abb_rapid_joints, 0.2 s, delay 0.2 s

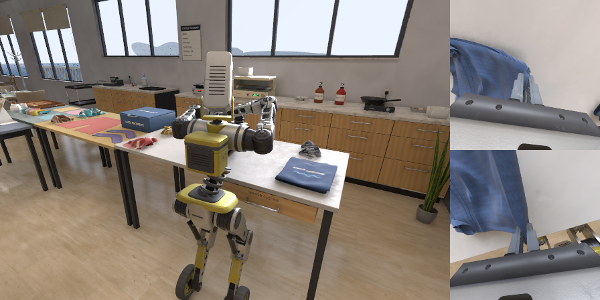R joints 113 -7 -99 101 -70 75 115, 275 108 936, 0 0 -100, -20 -98 0, 9. L joints 95 22 -89 86 -86 93 52, 474 66 936, 0 0 -100, -21 -98 0, 8. Torso joints 350. Base. Camera -893 -486 1448, 84 40 -37, 43 -90 1
T_ROB_R: MoveAbsJ [112.6,-6.7,-99.2,101.4,-69.7,74.9,115.3], vmax, fine, tool0;
T_ROB_R: g_MoveTo 8.6;
T_ROB_L: MoveAbsJ [94.7,22.0,-89.1,86.0,-85.6,93.3,52.3], vmax, fine, tool0;
T_ROB_L: g_MoveTo 8.4;
Set_torso [350.4];
Set_base [0.0,0.0,0.0];

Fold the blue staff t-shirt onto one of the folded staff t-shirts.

T_ROB_R: MoveAbsJ [113.7,-6.4,-97.6,100.7,-68.1,76.5,114.5], vmax, fine, tool0;
T_ROB_R: g_MoveTo 6.6;
T_ROB_L: MoveAbsJ [96.0,21.8,-88.2,85.3,-84.5,94.7,52.0], vmax, fine, tool0;
T_ROB_L: g_MoveTo 7.5;
Set_base [0.0,0.1,0.0];
